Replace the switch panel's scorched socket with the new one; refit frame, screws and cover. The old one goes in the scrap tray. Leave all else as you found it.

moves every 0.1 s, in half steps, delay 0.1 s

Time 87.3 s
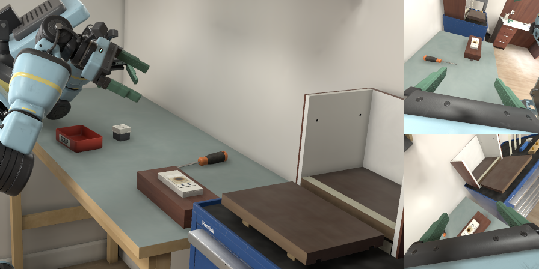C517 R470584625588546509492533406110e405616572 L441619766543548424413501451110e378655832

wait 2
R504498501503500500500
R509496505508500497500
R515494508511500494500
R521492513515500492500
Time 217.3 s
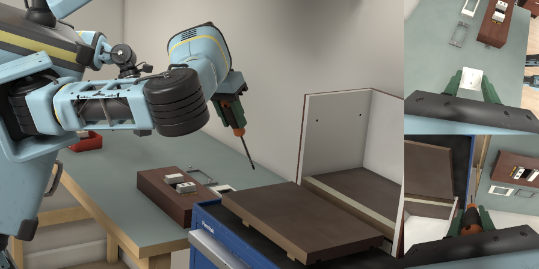C517 R522604622540589522426517565033e490569534 L464644743533582453418500443044e370591782

L541500395500504500500
L544498395500504500500
L544498392500506500500
L544500392
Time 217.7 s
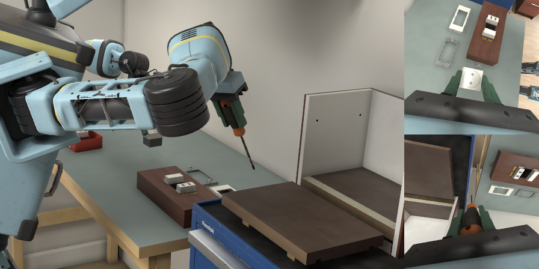C517 R522604622540589522426517565033e490569534 L472644722531582452417500445044e388599782

L544500392498504499500e604530472
L544500392498504499500e604524463
L542498394500504500500
L542498394500506500500
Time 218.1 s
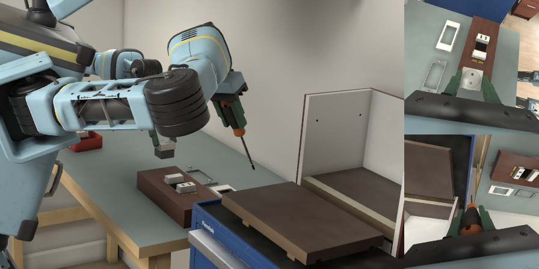C517 R522604622540589522426517565033e490569534 L482644696529582451414500448044e410606775

L541502398
L537504412498504499500
L527508433
L513516461
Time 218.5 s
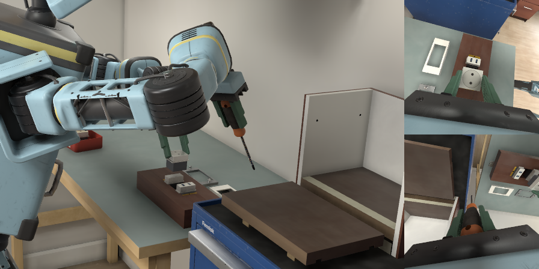C517 R522605622540589522426517565033e490568534 L491644674527582450413500451044e430610763

L504522483
L501516496
hold
hold
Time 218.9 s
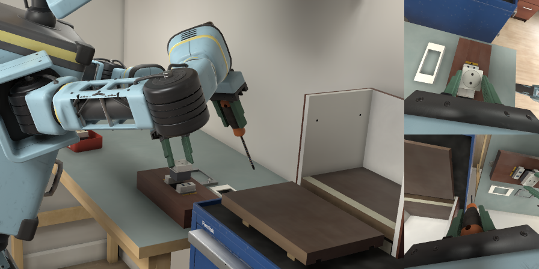C517 R522604622540589522426517565033e489568534 L493648668527582449412500452044e434613759

hold
L500500503
L502502504
L503506503
L500510500
L498510499
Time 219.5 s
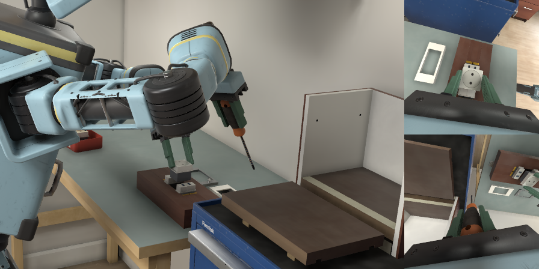C517 R522604622540589522426517565033e489568534 L493648669528582449412500452044e433613759

L500510500
L500512500
L500512500
L500510500
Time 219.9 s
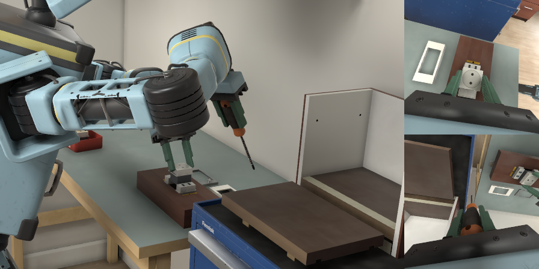C517 R522604622540589522426517565033e489568534 L493651669528582449412500452044e433615759

L500510500
L500512500
L500512500
L500510500
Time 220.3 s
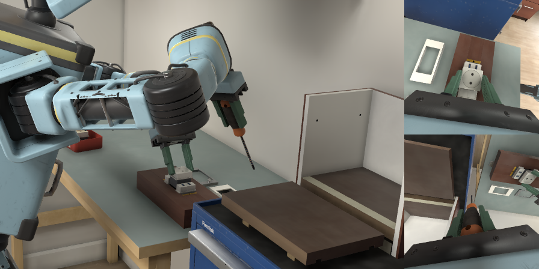C517 R522604622540589522426517565033e489568534 L493653669527582449412500452044e433616759

L500500500
hold
hold
hold
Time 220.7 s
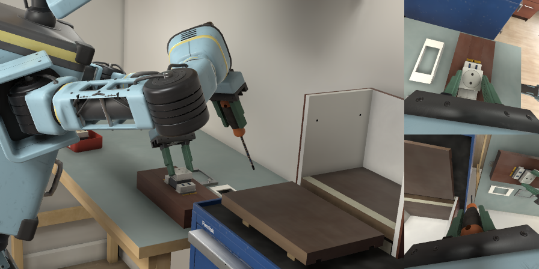C517 R522605622540589522426517565033e490568534 L493654669528582449412500452044e432616758

hold
hold
L499500502
L497502500
L497504500
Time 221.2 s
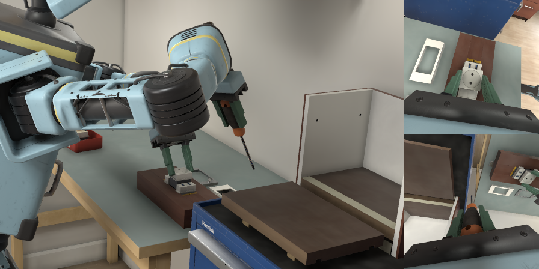C517 R522604622540589522426517565033e489568534 L493654669528582449412500452044e432616759

L496504499
L496506499
L496506499
hold
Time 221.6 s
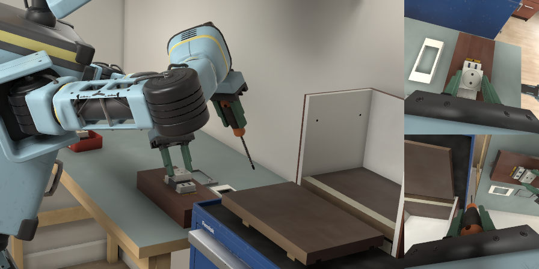C517 R522605622540589522426517565033e489568534 L493655669528582449412500452044e432616759

L499500502
L500502500
hold
hold
hold
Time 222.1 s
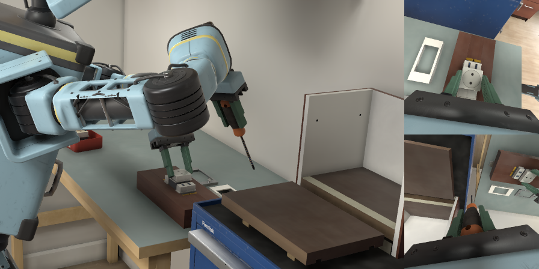C517 R522604622540589522426517565033e489568534 L493655669528582449412500452044e432617759

L500500500
hold
L502504501
L502510501
L500512500
L500510500
L500510500
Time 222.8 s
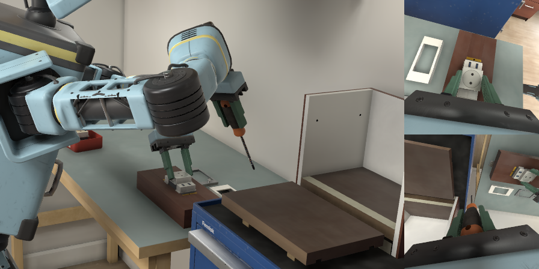C517 R522604622540589522426517565033e489568534 L493657669527582449412500452044e432618758

L500512500
L500512500
L500512500
L500512500
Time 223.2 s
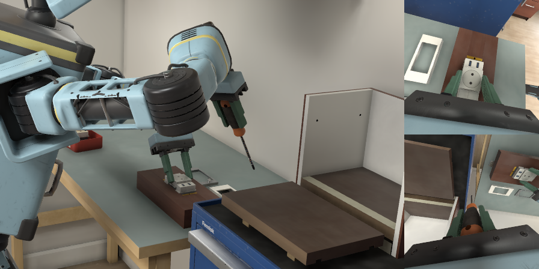C517 R522604622540589522426517565033e489568534 L493659669528582449412500452044e431619758

L500512500
L500500500
hold
L500500500
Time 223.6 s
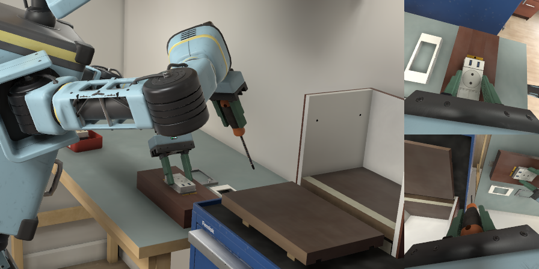C517 R522604622540589522426517565033e489568534 L493660669528582450412500452044e431619758

hold
hold
hold
L500500500500500500518
hold
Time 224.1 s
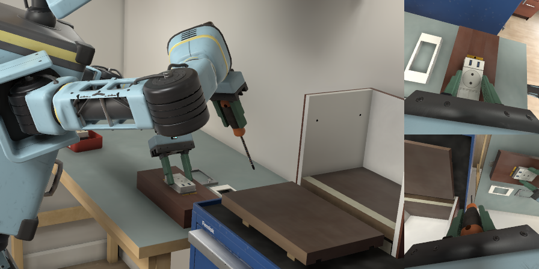C517 R522604622540589522426517565033e489568534 L493660669528582449412500452044e431619758

hold
hold
hold
L500490500
L500478503
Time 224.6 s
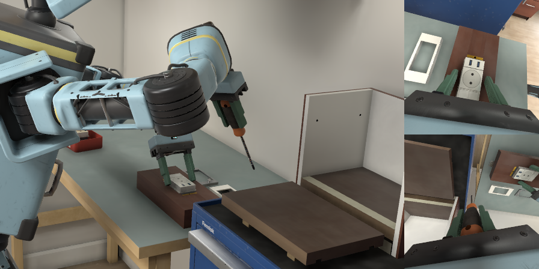C517 R522604622540589522426517565033e489568534 L493660669528582449412500452062e431619758

L505466518500502500505
L511460542500502500504
L522470569
L527490590
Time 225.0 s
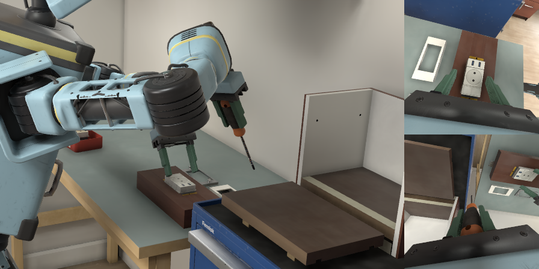C517 R522604622540589522426517565033e489568534 L494654673527582449412500453066e430616761

L531502601502500501500
L531504604502500501505
L531504604
L528506604
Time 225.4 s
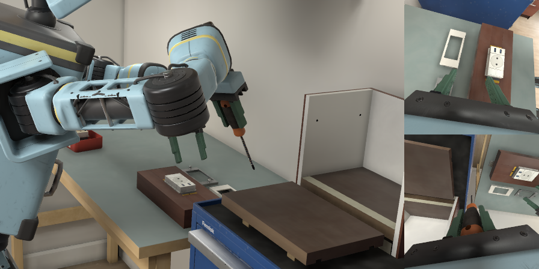C517 R522604622540589522426517565033e489568534 L501653694527582450412500453071e424612767

L525516590
L522532569
L514538542
L505532518501500498504
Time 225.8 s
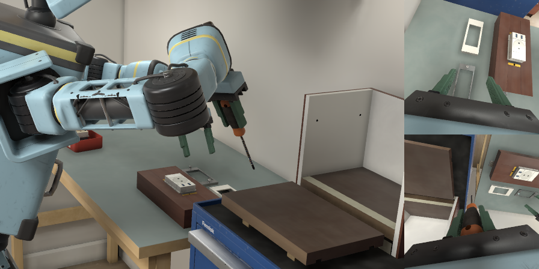C517 R522604622540589522426517565033e489568534 L506656713527582449412499453071e420612769

L502520504
L500508500500498500497
hold
hold
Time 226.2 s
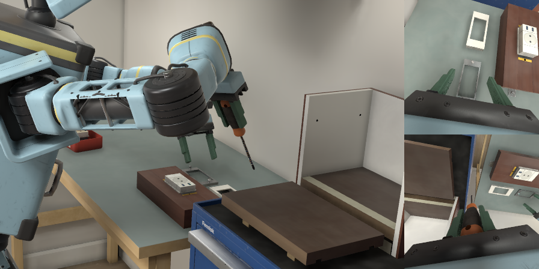C517 R522604622540589522426517565033e489568534 L507661715527582450412500452072e419614769

hold
hold
L500514500
L500530500
L500546500
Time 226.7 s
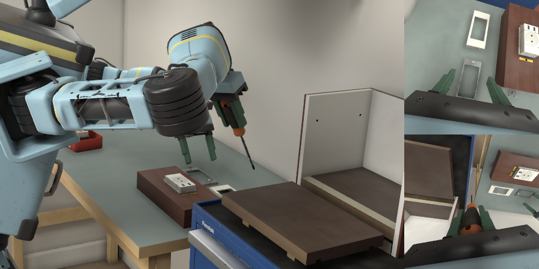C517 R522604622540589522426517565033e489568534 L507663715527582450412500452072e419614768

L500550500
L500544500
L499530502
L499514502
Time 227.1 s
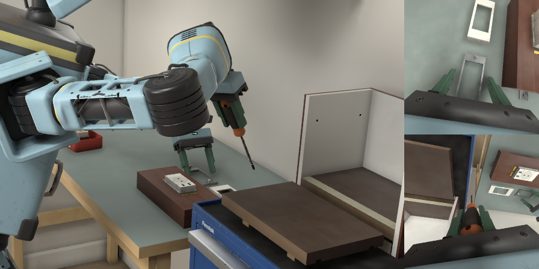C517 R522604622540589522426517565033e490568534 L507672715527582450412500452072e419618767

L500504500
hold
L500500500500502500460
L500500500500502500460
L500500500500500500460
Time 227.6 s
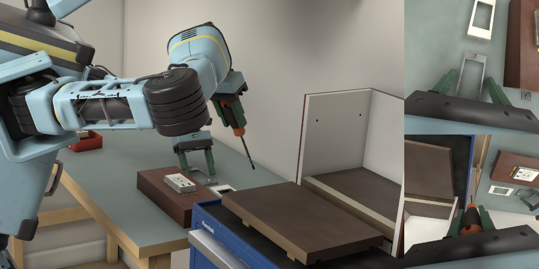C517 R522604622540589522426517565033e489568534 L507674715527582450412500452072e419619766

L500500500500500500460
L500500500500500500490
L500500500500500500490
L500500500500500500490
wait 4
L500486500
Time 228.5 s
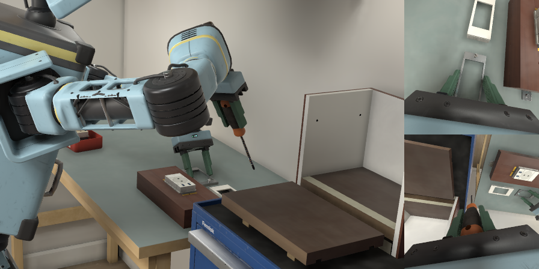C517 R522604622540589522426517565033e489568534 L507674716527582449412500453053e419619766

L500468500
L502444501e501470514
L500426500
L495410488
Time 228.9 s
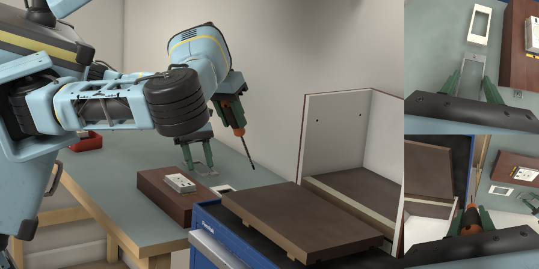C517 R522605622540589522426517565033e490568534 L507665716527582450412500453053e419616768

L492408467500500500500
L483438435
L474476403
L470498389
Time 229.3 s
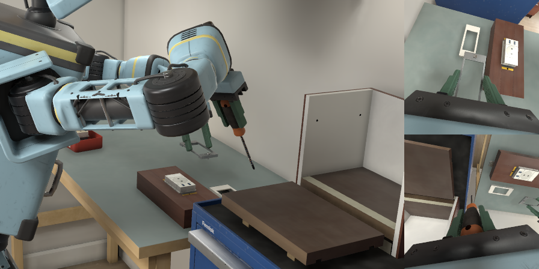C517 R522604622540589522426517565033e490568534 L505650708527582450412500453053e421609770

L468500387
L467500389
L467502392
L472504407
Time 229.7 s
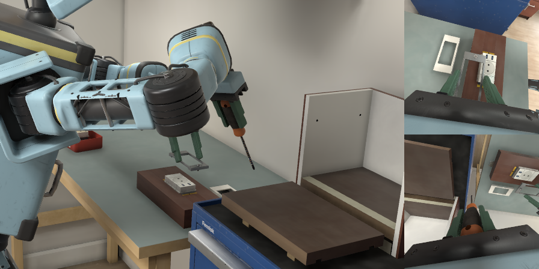C517 R522604622540589522426517565033e490569534 L497650681527582450412500453053e427612764

L478508428
L486516458e516508482
L495522482498498499500
L500514497
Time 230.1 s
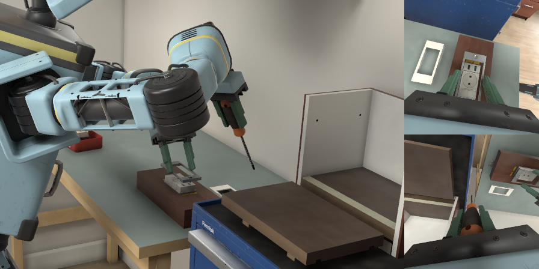C517 R522604622540589522426517565033e490568534 L493652668527582450412500452053e434615758

L499506502500500500500
hold
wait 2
L502500501
L502502501
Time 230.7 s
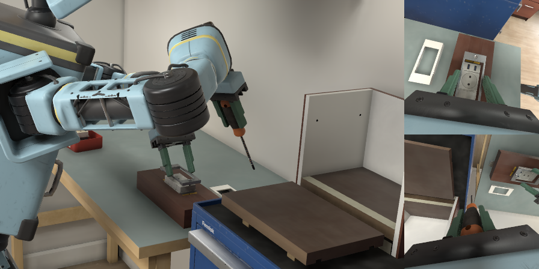C517 R522604622540589522426517565033e490568534 L493654668528582450412500452053e433616758

L502506501
L500510500
L500510500
L500510500
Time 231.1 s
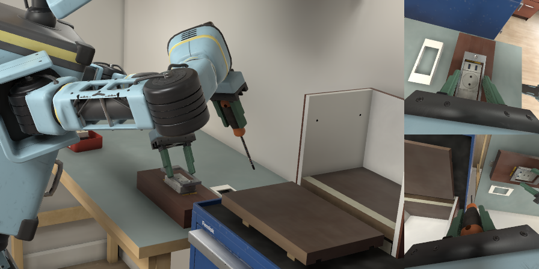C517 R522604622540589522426517565033e490568534 L493655668528582450412500452053e433616758

L499510502
L499510502
L500510500
L500510500
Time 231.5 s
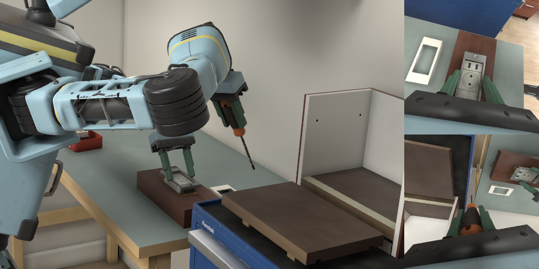C517 R522604622540589522426517565033e490568534 L493657668528582450412500452053e432617758

L500510500
L500510500
L500510500
L500510500
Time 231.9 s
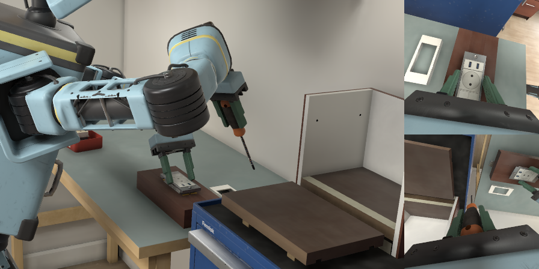C517 R522604622540589522426517565033e490568534 L493659668528582450412500452053e432619758

L500510500
L500510500
hold
L500500500
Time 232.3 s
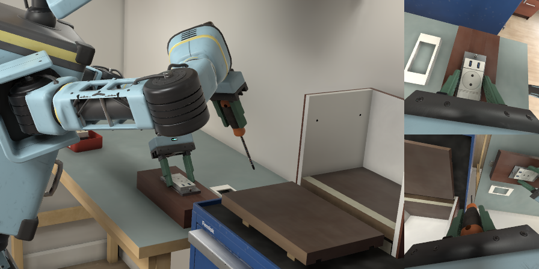C517 R522604622540589522426517565033e490568534 L493661668527582450412500452053e432619757

hold
hold
hold
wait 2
L500500500500500500517
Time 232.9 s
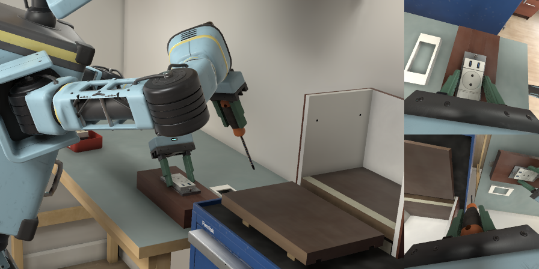C517 R522604622540589522426517565033e490568534 L493661668528582450412500452053e432619757

hold
hold
hold
L500496500
L500484500
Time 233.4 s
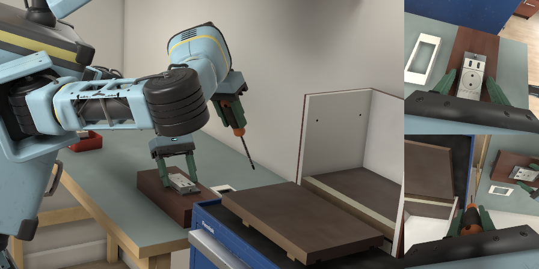C517 R522604622540589522426517565033e490568534 L493661668528582450412500452070e432619757

L503470503
L514458515
L529454533498502499500
L551466560494500498500
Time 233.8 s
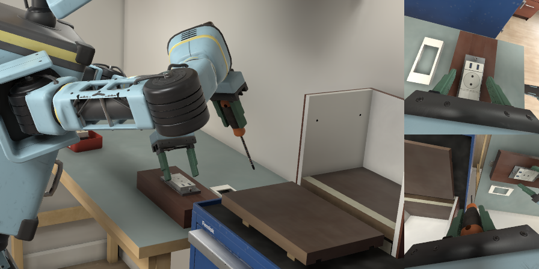C517 R522604622540589522426517565033e490568534 L494655669528582450412500452070e433617758

R497500503 L566486579493500496500
R492506512497498503500 L574494586493500496500
R483512525493496508500 L574500580493500496476
R473520540489494512500 L566512568
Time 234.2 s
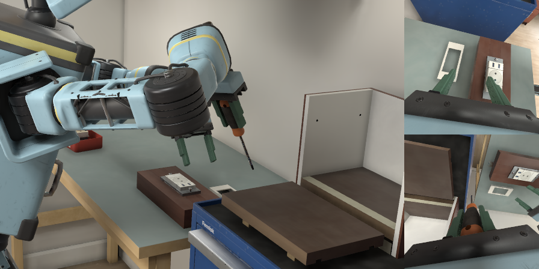C517 R521605623539589522426517565033e490568535 L508651684529579446412500453070e431614761

R461526557487492518500 L554524550497500497464
R451532571483488522500 L537528530
R445534582480486525500e537492607 L521524516
R442536585482486527500e530494611 L509512505
